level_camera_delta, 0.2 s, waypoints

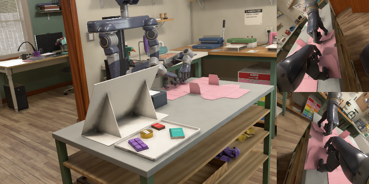R 187 529 1946, 11 99 6, 89 -13 45, 27, tips 16 19 106, 16 77 108, 6 44 74, -10 40 66, -21 39 60. L 275 529 2042, -5 99 -12, 39 13 91, 26, tips 16 -18 106, 16 -76 107, 6 -43 74, -9 -40 66, -21 -39 59. Base. Camera 1385, -2 27 96, 100 9 0

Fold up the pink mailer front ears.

R495471498500500499501t500500500i500497500m500500499r500500500l500500500 L504473498500500500501t500502501i500500500m500500500r500500500l500501500 B500500500
